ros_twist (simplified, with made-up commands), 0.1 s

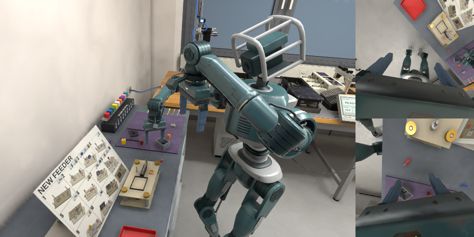R 387 -291 134, 0 0 -100, 100 -7 0, 71. L 403 104 476, 0 0 -100, 0 -100 0, 110. Base. Camera 721 656 824, -39 -79 -48, -91 41 5

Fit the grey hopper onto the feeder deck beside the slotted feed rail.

right_twist: {linear: {x: -0.118, y: -0.139, z: -0.033}, angular: {x: 0.02, y: -0.02, z: 0.64}}
right_gripper: {position: 0.074}
left_twist: {linear: {x: 0.000, y: 0.000, z: 0.000}, angular: {x: 0.00, y: 0.00, z: 0.00}}
left_gripper: {position: 0.110}
cmd_vel: {linear: {x: 0.000, y: 0.000}, angular: {z: 0.00}}
